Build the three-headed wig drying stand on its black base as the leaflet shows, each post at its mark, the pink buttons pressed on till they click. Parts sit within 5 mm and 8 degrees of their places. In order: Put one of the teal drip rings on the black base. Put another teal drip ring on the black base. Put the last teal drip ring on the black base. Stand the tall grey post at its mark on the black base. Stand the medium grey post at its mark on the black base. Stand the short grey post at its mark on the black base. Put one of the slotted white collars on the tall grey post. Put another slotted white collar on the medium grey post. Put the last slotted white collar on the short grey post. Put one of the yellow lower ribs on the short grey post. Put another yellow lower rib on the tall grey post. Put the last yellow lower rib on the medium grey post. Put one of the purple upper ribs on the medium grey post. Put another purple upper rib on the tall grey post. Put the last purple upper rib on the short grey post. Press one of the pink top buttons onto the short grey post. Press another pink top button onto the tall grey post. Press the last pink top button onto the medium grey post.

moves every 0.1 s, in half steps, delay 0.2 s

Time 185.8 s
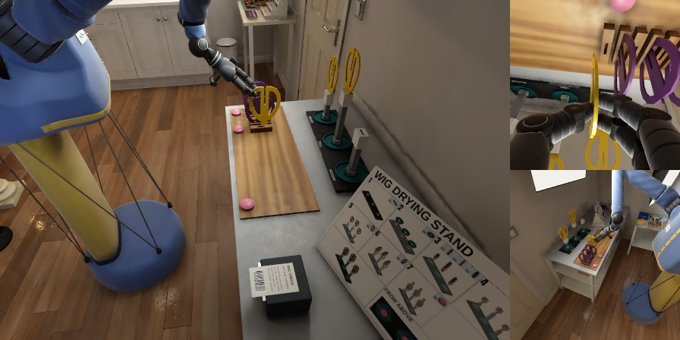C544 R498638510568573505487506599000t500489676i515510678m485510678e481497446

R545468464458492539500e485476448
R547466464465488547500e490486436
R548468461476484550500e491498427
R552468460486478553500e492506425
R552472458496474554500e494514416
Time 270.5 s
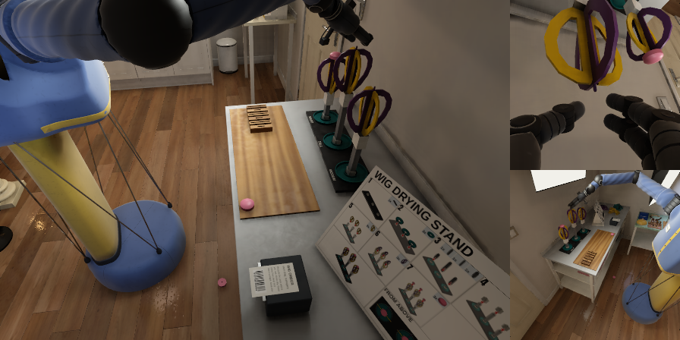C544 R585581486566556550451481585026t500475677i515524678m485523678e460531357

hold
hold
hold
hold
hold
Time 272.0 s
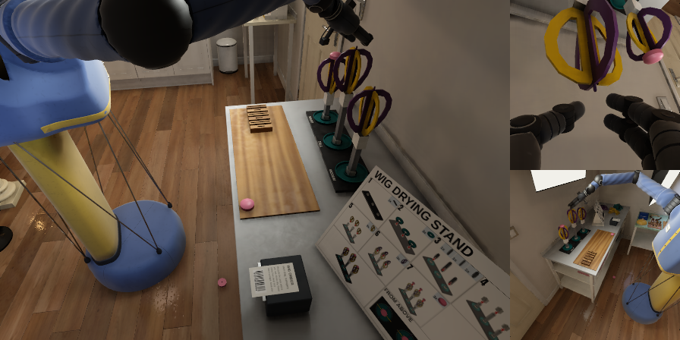C544 R585581486566556550451481585026t500475677i515524678m485523678e460531357

hold
hold
hold
hold
hold
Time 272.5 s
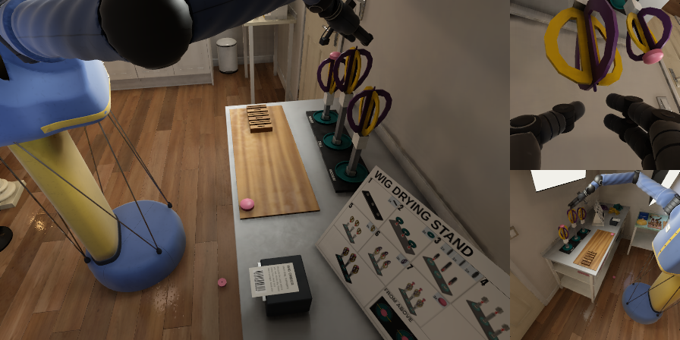C544 R585581486566556550451481585026t500475677i515524678m485523678e460531357

hold
hold
hold
hold
hold
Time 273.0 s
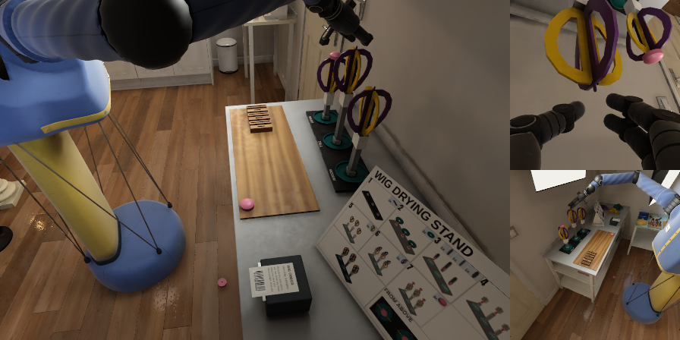C544 R585581486566556550451481585026t500475677i515524678m485523678e460531357

hold
hold
hold
hold
hold
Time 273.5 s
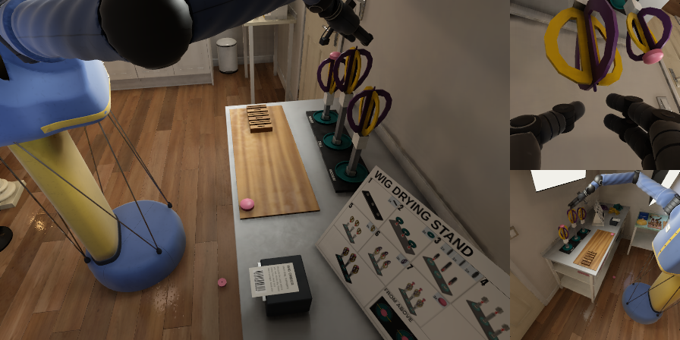C544 R585581486566556550451481585026t500475677i515524678m485523678e460531357

hold
hold
hold
hold
hold
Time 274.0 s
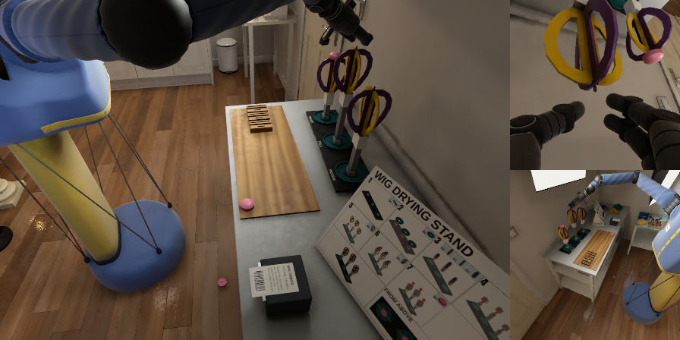C544 R585581486566556550451481585026t500475677i515524678m485523678e460531357

hold
hold
hold
hold
hold
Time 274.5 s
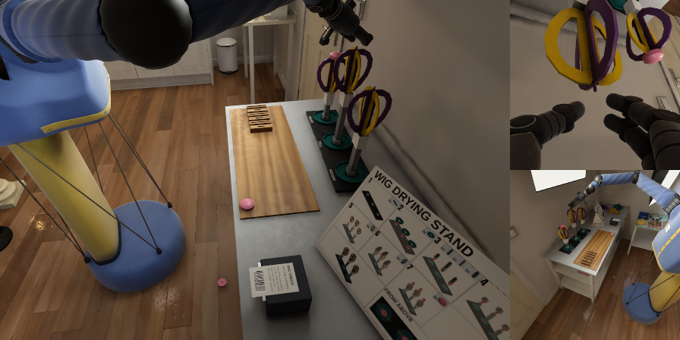C544 R585581486566556550451481585026t500475677i515524678m485523678e460531357

hold
hold
hold
hold
hold
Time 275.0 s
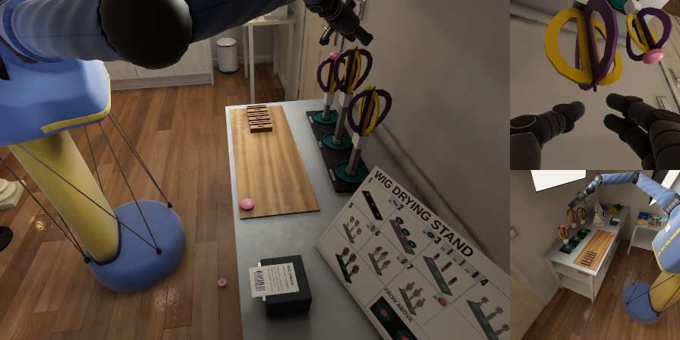C544 R585581486566556550451481585026t500475677i515524678m485523678e460531357

hold
hold
hold
hold
hold
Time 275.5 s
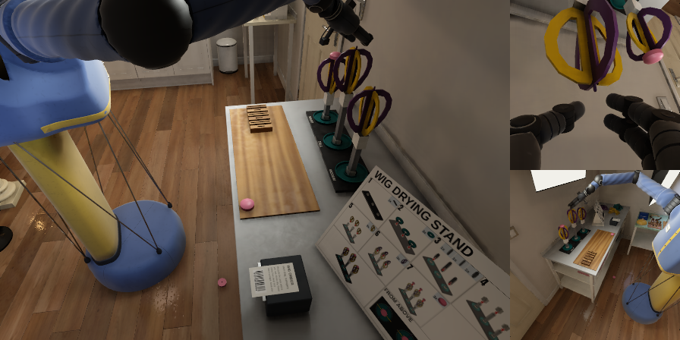C544 R585581486566556550451481585026t500475677i515524678m485523678e460531357

hold
hold
hold
hold
hold
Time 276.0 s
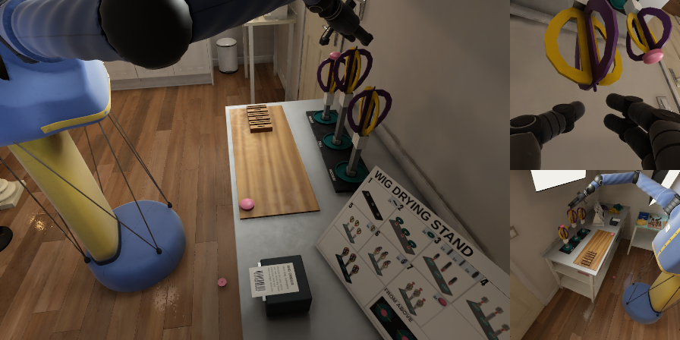C544 R585581486566556550451481585026t500475677i515524678m485523678e460531357

hold
hold
hold
hold
hold
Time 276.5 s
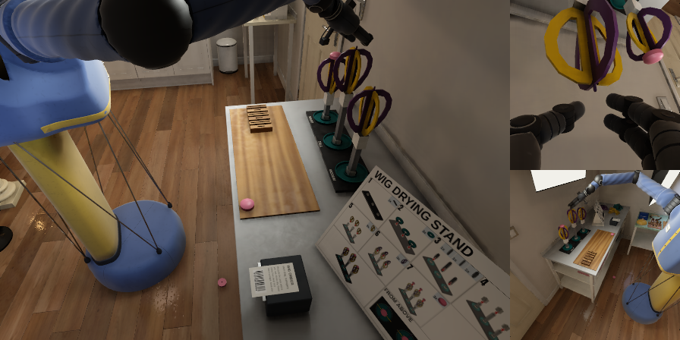C544 R585581486566556550451481585026t500475677i515524678m485523678e460531357

hold
hold
hold
hold
hold
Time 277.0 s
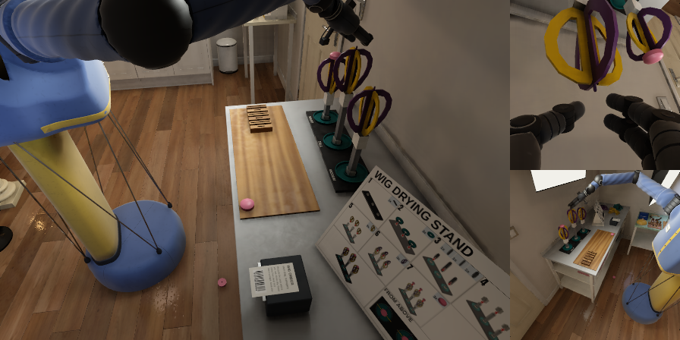C544 R585581486566556550451481585026t500475677i515524678m485523678e460531357

hold
hold
hold
hold
hold
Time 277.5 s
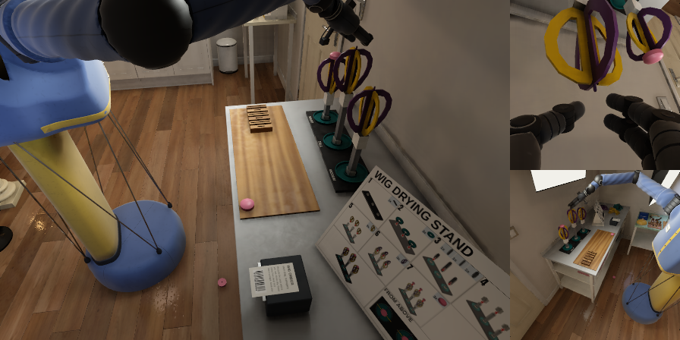C544 R585581486566556550451481585026t500475677i515524678m485523678e460531357

hold
hold
hold
hold
hold
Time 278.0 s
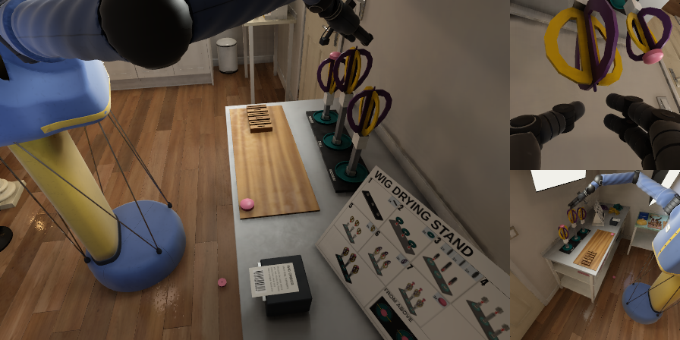C544 R585581486566556550451481585026t500475677i515524678m485523678e460531357

hold
hold
hold
hold
hold
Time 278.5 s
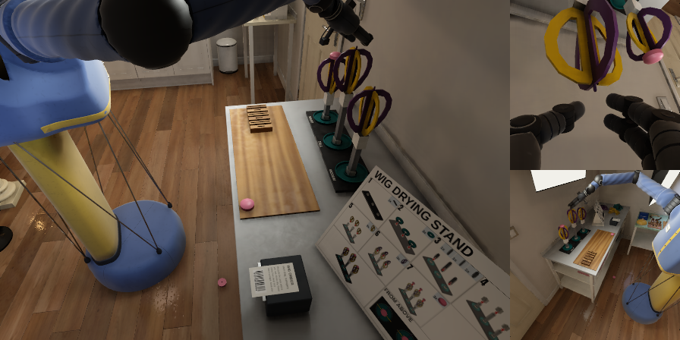C544 R585581486566556550451481585026t500475677i515524678m485523678e460531357

hold
hold
hold
hold
hold
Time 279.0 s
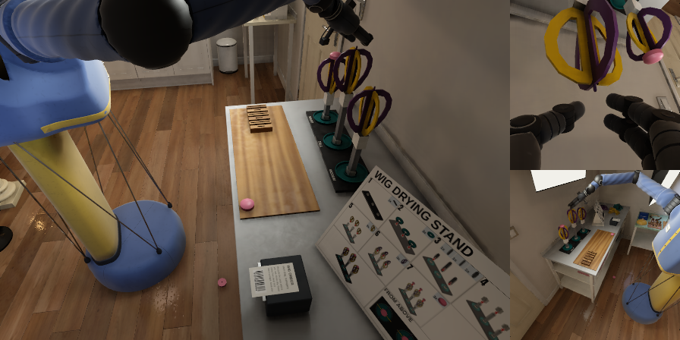C544 R585581486566556550451481585026t500475677i515524678m485523678e460531357

hold
hold
hold
hold
hold
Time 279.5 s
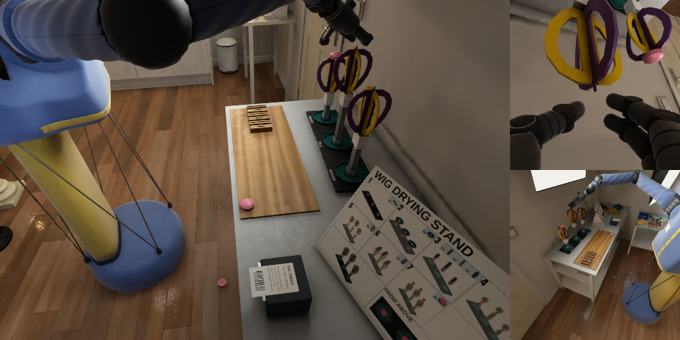C544 R585581486566556550451481585026t500475677i515524678m485523678e460531357

hold
hold
E514509
E540527
E575551
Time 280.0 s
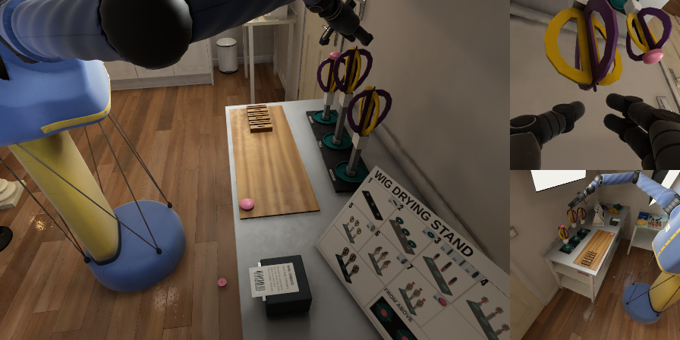C544 R585581486566556550451481585026t500475677i515524678m485523678e460531357

E604571
E621582
E620581
E602569
E569546
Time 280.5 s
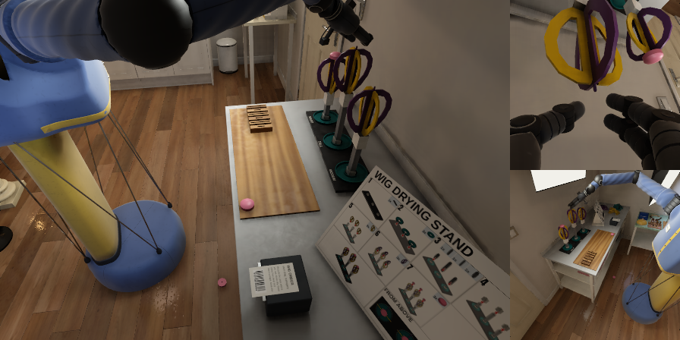C544 R585581486566556550451481585026t500475677i515524678m485523678e460531357

hold
hold
hold
hold
hold
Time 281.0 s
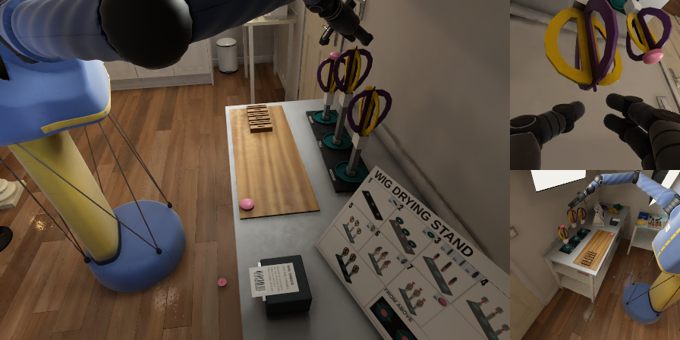C544 R585581486566556550451481585026t500475677i515524678m485523678e460531357

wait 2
E488496
E462485
E428470
E397456
E378448
E376448
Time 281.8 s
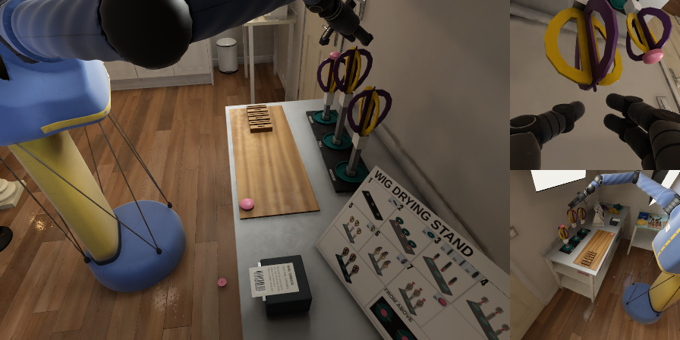C544 R585581486566556550451481585026t500475677i515524678m485523678e460531357

E392454
E423468
hold
hold
hold
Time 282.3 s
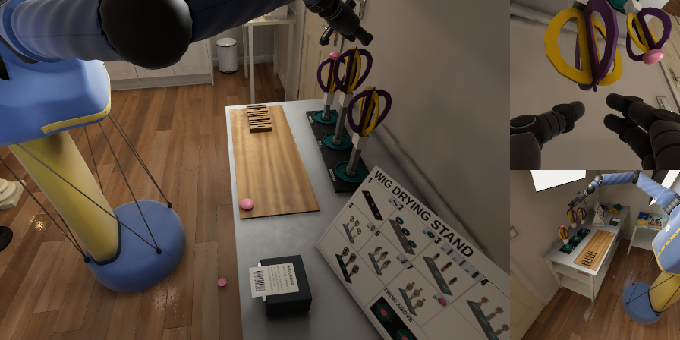C544 R585581486566556550451481585026t500475677i515524678m485523678e460531357

hold
hold
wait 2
E492498
E469494
E435489
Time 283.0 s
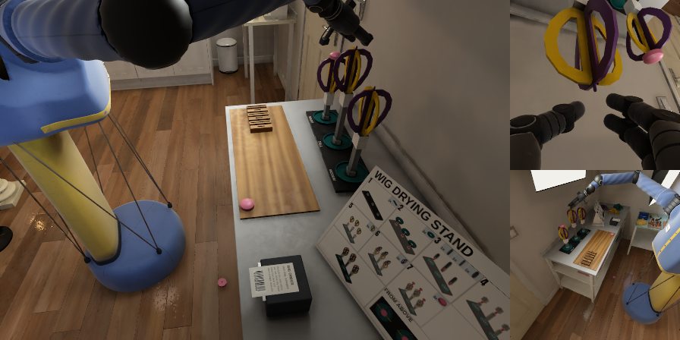C544 R585581486566556550451481585026t500475677i515524678m485523678e460531357

E402483
E380479
E373478
E385480
E412485
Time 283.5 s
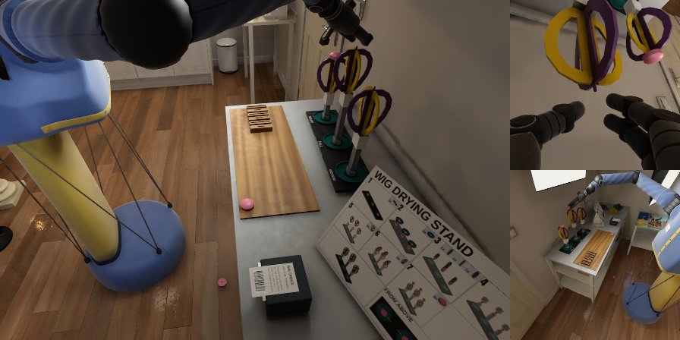C544 R585581486566556550451481585026t500475677i515524678m485523678e460531357

hold
hold
hold
hold
hold
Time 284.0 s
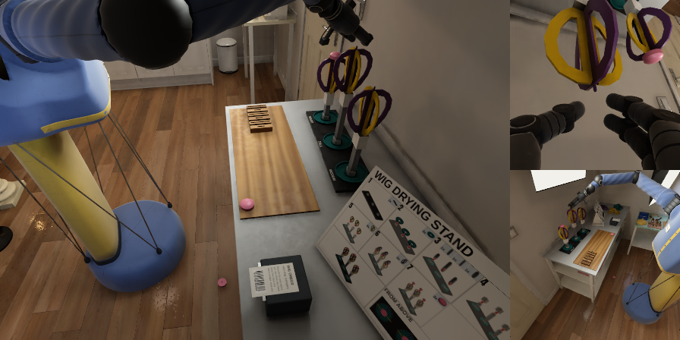C544 R585581486566556550451481585026t500475677i515524678m485523678e460531357

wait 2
E504500
E524502
E555506
E587510
E606513
E605513
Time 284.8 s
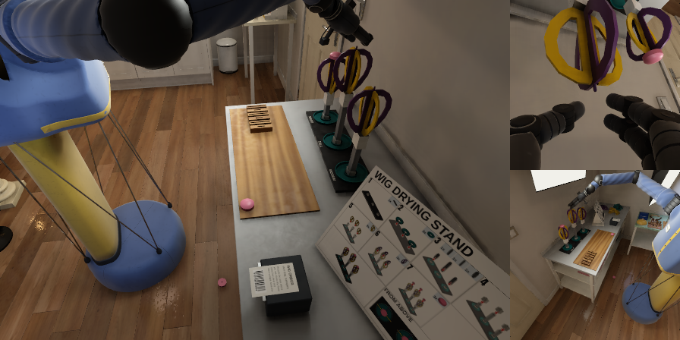C544 R585581486566556550451481585026t500475677i515524678m485523678e460531357

E583510
hold
hold
hold
hold
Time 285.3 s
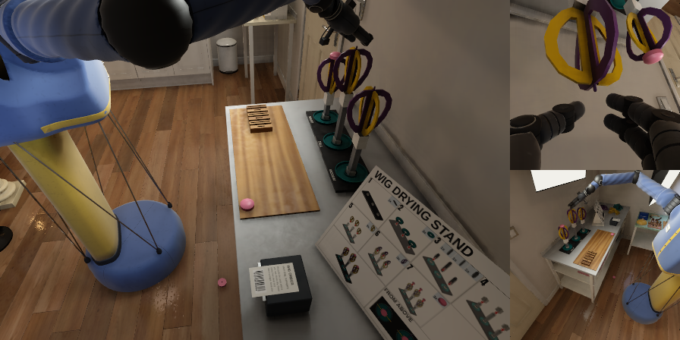C544 R585581486566556550451481585026t500475677i515524678m485523678e460531357

hold
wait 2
R490486495t500494500i500506500m500507500
R481478488t500485500i500514500m500515500
R469486479t500483500i500517500m500517500
R456506473
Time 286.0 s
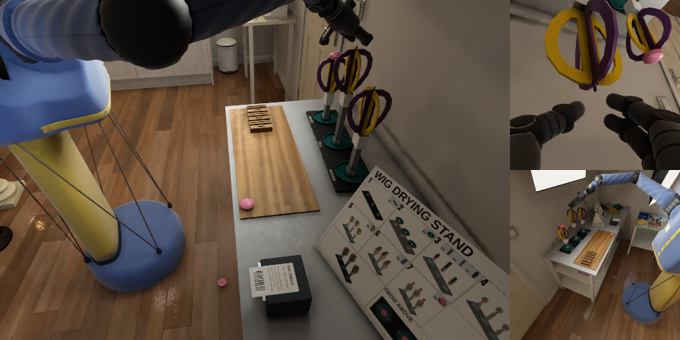C544 R584581486566556550451481585027t500475677i515524678m485524678e460530356

R445530461500496500500
R439548450500492500500i500502500e449536440
R434558446500490500500
R434558449500488500500
R434562449500486500500
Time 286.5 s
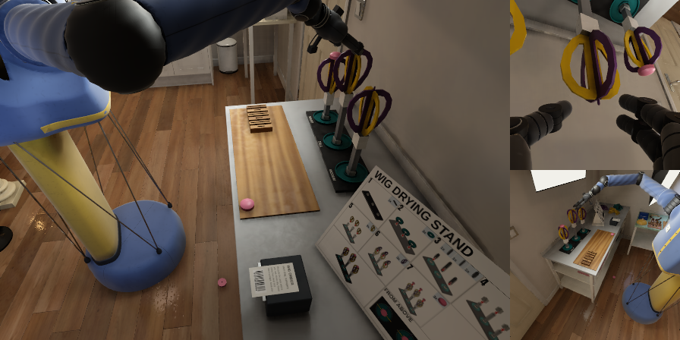C544 R573585476565556551449482584062t500457677i515542678m485541678e450536345

R433562447500484500500
R433562445501484502500
R435560444501486502500
R436562445500486500500
R437562447500484500500
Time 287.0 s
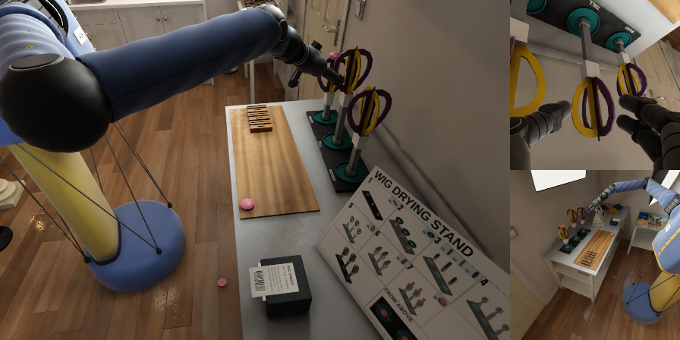C544 R555602462559555559440482578062t500457677i515541678m485541678e433548329

R436564445500484500500
R435566444500486500500
R437564443501486502500
R437564443499486503500
R437564443500486500500e432524476
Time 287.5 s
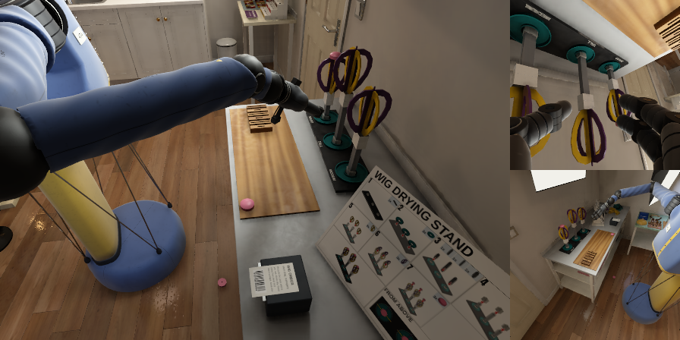C544 R538620447551555566430482569062t500457677i515541678m485541678e413557318

R435566444500484500500e434526477
R436566445500484500500e439524481
R437566447500486500500e446516484
R439566446500486500500
R437566443498486501500
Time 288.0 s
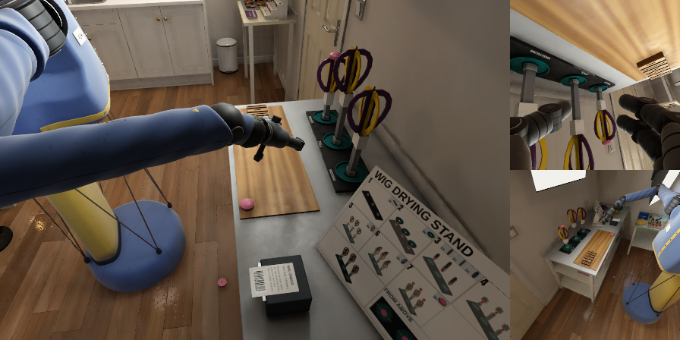C544 R521638431542556572422482559062t500457677i515541678m485541678e395563311

R436566445498486501500
R437566447500486500500
R439566446500488500500e470504493
R441562449499490503500e471504494
R445558456498492501500e476502496
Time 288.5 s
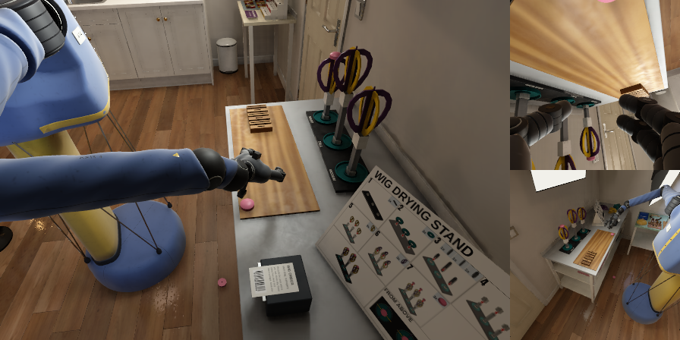C544 R505657416532556576415482549062t500457677i515541678m485541678e382565308

R454550463e479500496
R467540476500498500500
R480528486
R490522495
R495518499e523490503
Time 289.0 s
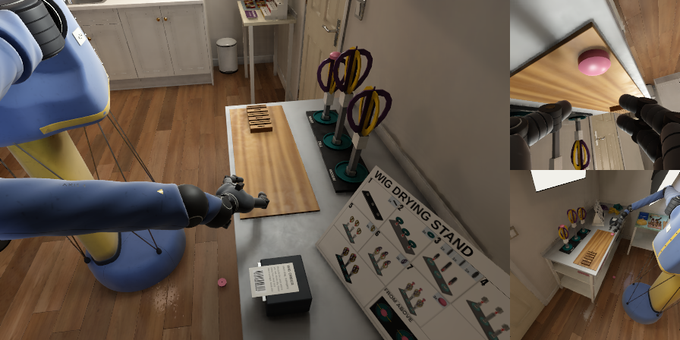C544 R492672405528556578412482544062t500457677i515541678m485541678e375565306

Re515492502
R499500503
hold
hold
R496508500e515490502
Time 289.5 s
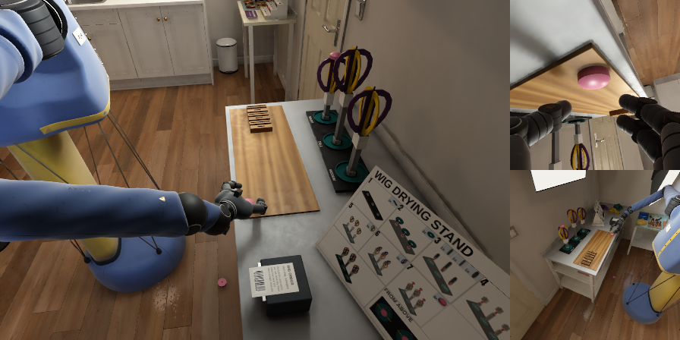C544 R491676404528556578412482544062t500457677i515541678m485541678e377564307

R494520501e531484505
R494530501e539482507
R498530501e540484508
R498524501
R497514499
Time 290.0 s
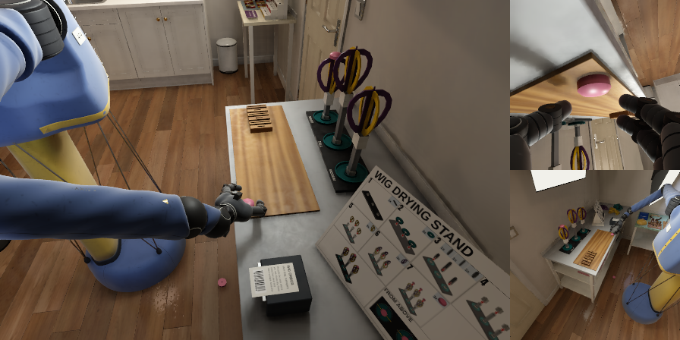C544 R491680405528556578412482544062t500457677i515541678m485541678e382561307

R496506500
hold
hold
Rt500509500i500491500m500491500
Rt500512500i500488500m500488500
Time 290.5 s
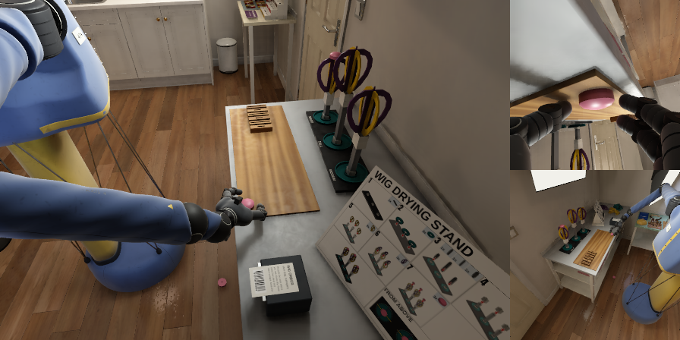C544 R491684405528556578412483544062t500457677i515541678m485541678e386560308

Rt500512500i500488500m500488500
Rt500508500
Rt500506498i500495498m500496498
Rt500515495i500488496m500490497
R497498502499500503500t500523491i500481494m500485495
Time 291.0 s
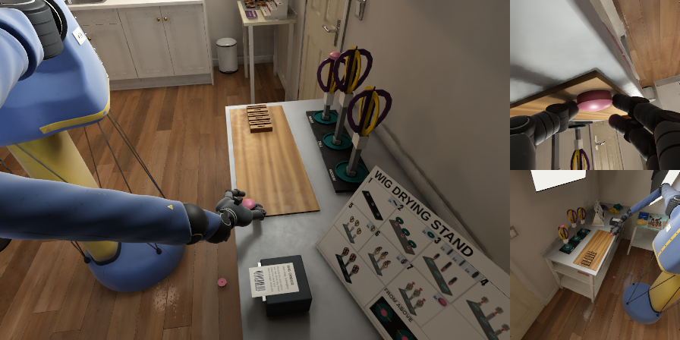C544 R491684404528556578412482544041t500467677i515532679m485529678e386560308

R497498502i500480494
Rt500519494i500478494m500492498
Rt500511497i500480495m500501501
R497494502t500510498
R498492501t500506499i500483496m500507502
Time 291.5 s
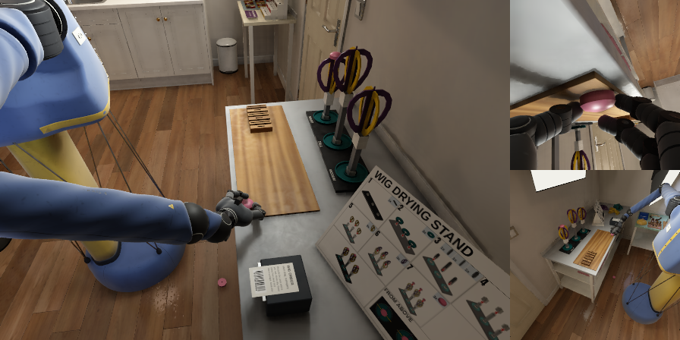C544 R491685405527556578412481544030t500473675i515534678m485515674e386560308

R498488501
R498484501i500485497
R498484501
hold
hold
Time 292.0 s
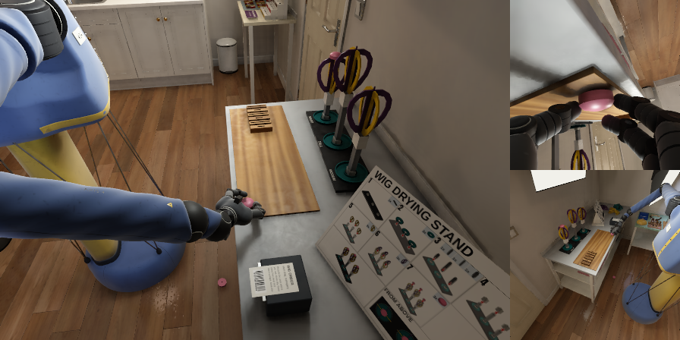C544 R490683404527556578412481544034t500470676i515533678m485520676e385560308

hold
hold
R505482509
R514468515
R525454525500502500500
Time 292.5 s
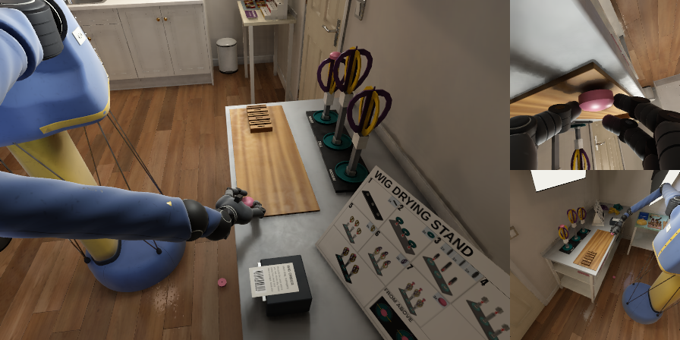C544 R491682405527556578412481544034t500470676i515533679m485521676e384560308

R533446534500504500500
R542434542500506500500
R548426548500508500500
R552422550500512500500e512508504
R553422552500514500500
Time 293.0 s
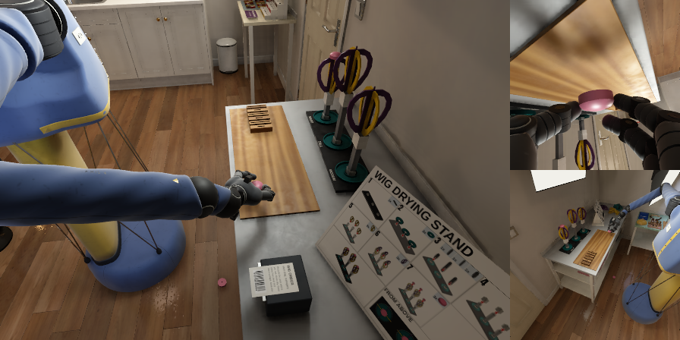C544 R500668413530556577414481547034t500470676i515533679m485521676e386560308

R555424551500516500500
R553426552502516499500
R553424552501516497500
R553422552499516498500t500510497i500484496m500499500
R556424553500516500500t500508498i500485496
